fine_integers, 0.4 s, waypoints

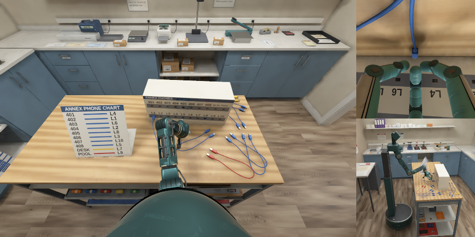R 616 -24 54, 72 -12 -69, 46 82 34, 18, tips 0 -22 152, 16 9 152, 10 -6 134. Base. Head 0 50. Camera 107 0 731, 64 0 -77, 0 -100 0
61625,-2406,5408,7377,22117,1609,1767,0,-2178,15240,1554,897,15228,1011,-584,13386,0,0,0,2,8723

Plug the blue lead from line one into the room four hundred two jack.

62851,-2702,2180,7214,22063,1585,1778,0,-2190,15241,1559,862,15232,984,-584,13409,8,0,3,8,8723
